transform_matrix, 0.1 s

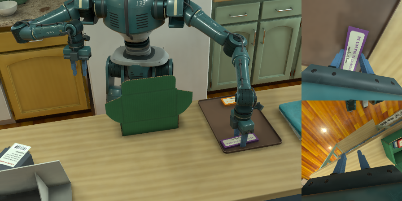R 329 -190 1042, 10 0 -100, 0 100 0, 35. L 499 520 876, 0 0 -100, 90 44 0, 47. Base. Camera 1703 409 1938, -79 -16 -59, -17 98 -4
right matrix: -0.995 -0.004 0.098 0.329 -0.004 1.000 -0.002 -0.190 -0.098 -0.003 -0.995 1.042; gripper: 0.035
left matrix: -0.441 0.897 -0.001 0.499 0.897 0.441 0.002 0.520 0.002 0.000 -1.000 0.876; gripper: 0.047
base: 0.000 0.000 0.000

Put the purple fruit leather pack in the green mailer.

right matrix: -0.995 -0.004 0.098 0.328 -0.004 1.000 -0.002 -0.189 -0.098 -0.002 -0.995 1.042
left matrix: -0.440 0.898 -0.001 0.499 0.898 0.440 0.002 0.521 0.002 0.000 -1.000 0.896; gripper: 0.042
